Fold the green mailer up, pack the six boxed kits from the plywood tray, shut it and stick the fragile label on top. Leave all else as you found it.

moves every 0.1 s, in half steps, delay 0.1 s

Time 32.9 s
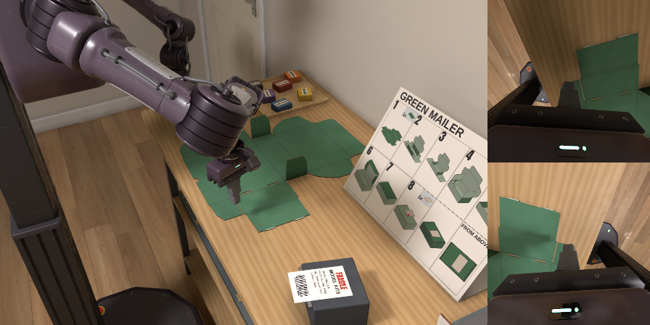C536 R482701481501600497427499432000e480602414 L441701578498600503600502505000e392601621

R498512498 L496514499
R500540502 L498544502
R500562502 L500562502e513522487
R502570498 L501566504e515520486
R502556498 L500552502
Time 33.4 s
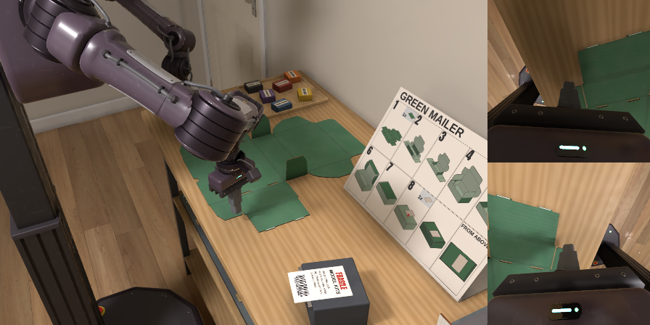C536 R482711481501600496427499432000e480606417 L441711578498600503600502504000e393604620

R498530498 L498528500
R494514501 L496510499
R497508503 L496506499
R497508503 L498506498
R497506505 L501504494
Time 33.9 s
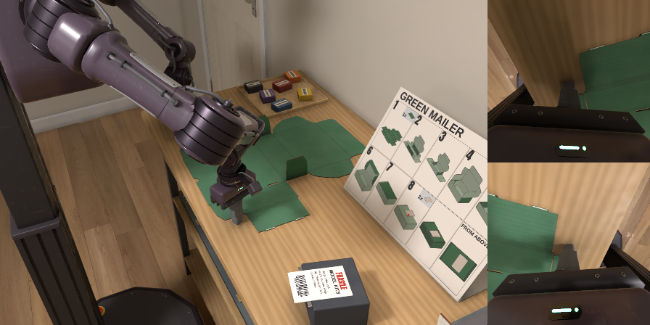C536 R482718482502600497427499432000e479610419 L441718579498600503600502504000e394607618

R495504507 L504502489
R493504514 L507504484
R490504519 L506504480
R488504521 L504504483
R488504521e506504517 L503504485
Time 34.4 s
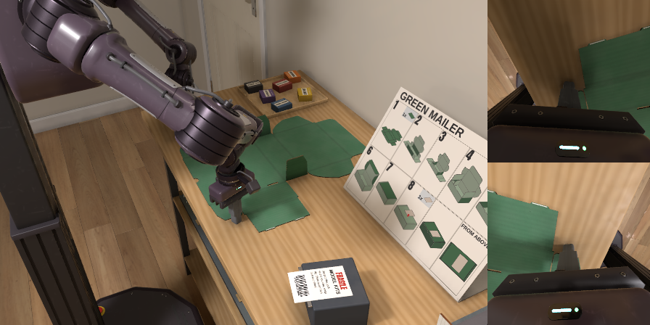C536 R481718483502600496427499432000e479611421 L441718577498600505600502504000e396608617

R490504521 L504504481
R490502521 L504500481
R491498516 L504496483
R491494516 L503492485
R491486514 L503488487
